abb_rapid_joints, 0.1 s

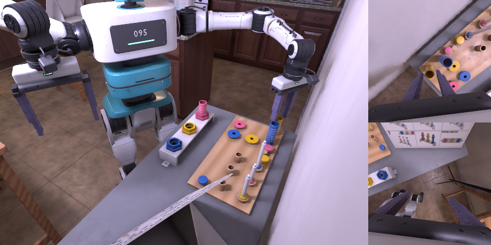R joints -27 127 40 111 -57 85 -139, 393 -299 247, 0 0 -100, 0 -100 0, 128. L joints 96 60 -98 83 93 -88 21, 507 399 102, 0 0 -100, -3 -100 0, 44. Torso joints 380. Base. Camera 960 -245 626, -69 36 -62, 46 89 0
T_ROB_R: MoveAbsJ [-27.2,127.1,40.0,110.9,-57.3,84.7,-139.5], vmax, fine, tool0;
T_ROB_R: g_MoveTo 128.0;
T_ROB_L: MoveAbsJ [96.0,59.7,-97.6,83.0,93.5,-87.8,21.2], vmax, fine, tool0;
T_ROB_L: g_MoveTo 44.0;
Set_torso [380.0];
Set_base [0.0,0.0,0.0];

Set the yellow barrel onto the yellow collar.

T_ROB_R: MoveAbsJ [-27.1,127.1,40.0,110.8,-57.2,84.8,-139.5], vmax, fine, tool0;
T_ROB_L: MoveAbsJ [96.3,59.6,-100.9,83.1,94.0,-84.7,22.0], vmax, fine, tool0;
Set_base [-0.1,0.0,0.0];
